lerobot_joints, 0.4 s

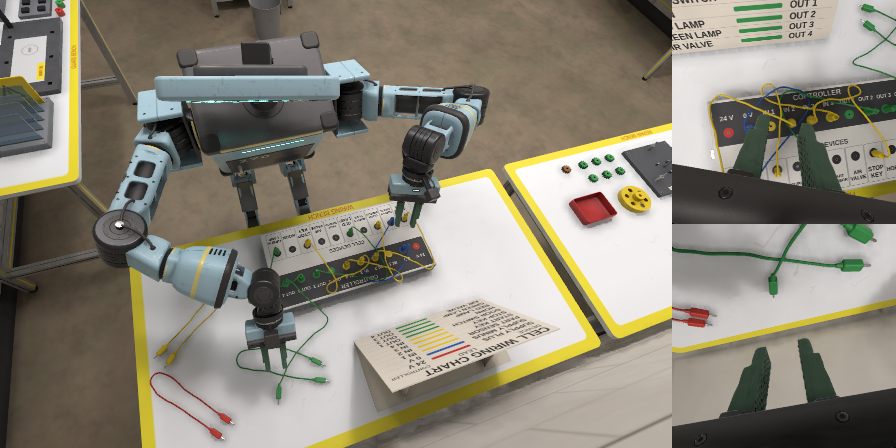R joints 130 24 -110 90 -125 66 84, 683 -129 136, 68 -10 -72, 10 99 -4, 28. L joints 138 65 -82 122 -85 87 -141, 474 266 282, 40 -15 -90, -34 -94 0, 28. Torso joints 379. Base. Camera 802 -81 1056, -42 20 -88, 31 95 7
{"right_j1.pos": 130.3, "right_j2.pos": 23.9, "right_j3.pos": -110.0, "right_j4.pos": 90.3, "right_j5.pos": -125.1, "right_j6.pos": 66.5, "right_j7.pos": 84.1, "right_grip.pos": 25, "left_j1.pos": 138.3, "left_j2.pos": 64.6, "left_j3.pos": -81.6, "left_j4.pos": 122.4, "left_j5.pos": -84.9, "left_j6.pos": 87.4, "left_j7.pos": -140.5, "left_grip.pos": 25, "t1.pos": 379.4, "forward.pos": 0.0, "left.pos": 0.0, "turn_left.pos": 0.0}

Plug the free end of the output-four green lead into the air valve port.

{"right_j1.pos": 125.1, "right_j2.pos": 17.4, "right_j3.pos": -112.6, "right_j4.pos": 83.4, "right_j5.pos": -135.0, "right_j6.pos": 72.2, "right_j7.pos": 100.3, "right_grip.pos": 25, "left_j1.pos": 138.6, "left_j2.pos": 64.5, "left_j3.pos": -81.4, "left_j4.pos": 122.3, "left_j5.pos": -84.6, "left_j6.pos": 87.6, "left_j7.pos": -140.6, "left_grip.pos": 25, "t1.pos": 377.8, "forward.pos": 0.0, "left.pos": 0.0, "turn_left.pos": 0.0}
